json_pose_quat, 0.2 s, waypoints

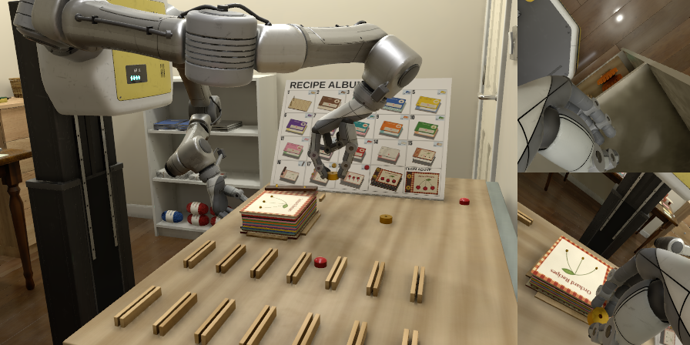R 574 -42 961, 0 0 -100, -100 9 0, 16, tips 16 34 134, 26 66 135, 6 67 135, -11 47 60. L 275 232 752, 94 0 -34, 34 1 94, 14, tips 16 -36 134, 25 -66 136, 6 -66 135, -11 -67 131. Base. Camera 778 -937 1198, -36 90 -25, 93 37 -4
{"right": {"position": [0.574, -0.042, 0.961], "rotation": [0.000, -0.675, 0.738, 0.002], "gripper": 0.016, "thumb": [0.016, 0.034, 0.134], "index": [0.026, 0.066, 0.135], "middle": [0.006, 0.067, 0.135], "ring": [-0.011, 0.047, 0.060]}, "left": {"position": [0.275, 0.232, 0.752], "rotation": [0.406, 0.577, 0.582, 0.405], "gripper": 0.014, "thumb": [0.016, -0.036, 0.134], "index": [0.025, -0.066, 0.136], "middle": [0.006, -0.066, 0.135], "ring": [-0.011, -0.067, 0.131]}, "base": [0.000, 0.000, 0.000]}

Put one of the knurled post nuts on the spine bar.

{"right": {"position": [0.576, -0.042, 0.961], "gripper": 0.001, "thumb": [0.015, 0.043, 0.131], "index": [0.024, 0.060, 0.133], "middle": [0.006, 0.063, 0.133], "ring": [-0.011, 0.046, 0.060]}, "left": {"position": [0.276, 0.231, 0.752]}, "base": [-0.008, 0.003, 0.000]}
